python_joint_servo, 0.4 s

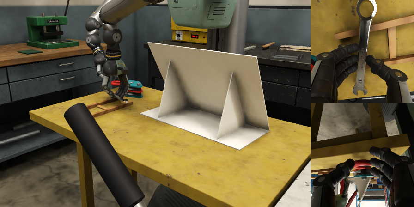R joints 79 71 -115 105 -42 28 -69, 379 -256 898, -15 66 -73, -98 -22 1, 28, tips 0 -23 144, 23 22 146, 0 22 146, -23 22 146. L joints 86 13 -108 96 -71 -5 -3, 459 18 903, -2 0 -100, 100 6 -2, 13, tips 0 15 144, 23 -15 146, 0 -16 146, -23 -16 146. Torso joints 828. Base. Camera 864 1139 1263, -44 -84 -32, -89 46 0
right.servo_j([1.380, 1.243, -2.009, 1.837, -0.735, 0.495, -1.205])
right.gripper.move(0.028)
right.move_thumb(0.000, -0.023, 0.144)
right.move_index(0.023, 0.022, 0.146)
right.move_middle(0.000, 0.022, 0.146)
right.move_ring(-0.023, 0.022, 0.146)
left.servo_j([1.495, 0.222, -1.886, 1.676, -1.245, -0.091, -0.059])
left.gripper.move(0.013)
left.move_thumb(0.000, 0.015, 0.144)
left.move_index(0.023, -0.015, 0.146)
left.move_middle(0.000, -0.016, 0.146)
left.move_ring(-0.023, -0.016, 0.146)
torso.move(0.828)
base.move(0.000, 0.000, 0.000)

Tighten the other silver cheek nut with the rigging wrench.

right.servo_j([1.388, 1.248, -2.007, 1.845, -0.743, 0.496, -1.202])
right.move_thumb(0.000, -0.024, 0.145)
right.move_middle(0.000, 0.023, 0.146)
left.servo_j([1.615, 0.245, -1.935, 1.783, -1.217, -0.006, -0.129])
left.gripper.move(0.000)
left.move_thumb(0.000, 0.005, 0.140)
left.move_index(0.023, -0.009, 0.144)
left.move_middle(0.000, -0.010, 0.144)
left.move_ring(-0.023, -0.010, 0.144)
torso.move(0.824)
